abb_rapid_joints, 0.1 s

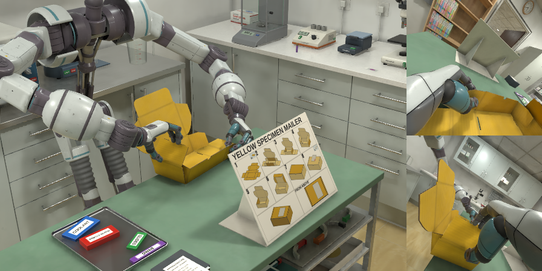R joints 111 56 -122 101 -8 42 76, 605 -127 1013, -2 50 -87, -1 87 50, 69, tips 21 13 153, 30 103 155, 6 103 154. L joints 36 56 -46 106 87 -12 42, 658 151 923, 9 -92 -39, -99 -11 3, 0, tips 22 -55 151, 29 -76 154, 6 -70 154. Torso joints 529. Base. Camera 1962 -1328 1905, -63 65 -42, 72 69 -2
T_ROB_R: MoveAbsJ [111.0,55.8,-121.5,101.3,-7.7,41.7,75.7], vmax, fine, tool0;
T_ROB_R: g_MoveTo 69.3;
T_ROB_R: Set_thumb [21.3,13.5,153.1];
T_ROB_R: Set_index [29.8,103.4,154.6];
T_ROB_R: Set_middle [6.0,103.1,154.3];
T_ROB_L: MoveAbsJ [36.5,56.0,-45.6,105.7,86.9,-12.3,42.3], vmax, fine, tool0;
T_ROB_L: g_MoveTo 0.0;
T_ROB_L: Set_thumb [21.9,-55.3,150.9];
T_ROB_L: Set_index [29.2,-75.6,153.5];
T_ROB_L: Set_middle [5.8,-69.6,154.2];
Set_torso [529.0];
Set_base [0.0,0.0,0.0];

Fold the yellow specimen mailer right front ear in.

T_ROB_R: MoveAbsJ [117.5,55.0,-125.0,101.1,-11.6,45.0,82.5], vmax, fine, tool0;
T_ROB_R: g_MoveTo 76.0;
T_ROB_R: Set_thumb [21.3,8.5,153.1];
T_ROB_R: Set_index [29.8,107.4,154.6];
T_ROB_R: Set_middle [6.0,107.1,154.3];
T_ROB_L: MoveAbsJ [36.4,55.9,-45.7,105.6,86.9,-12.4,42.2], vmax, fine, tool0;
T_ROB_L: g_MoveTo 0.6;
T_ROB_L: Set_thumb [23.1,-71.2,144.0];
T_ROB_L: Set_index [29.1,-65.5,150.3];
T_ROB_L: Set_middle [5.8,-61.5,150.1];
Set_base [-0.1,-0.2,0.0];
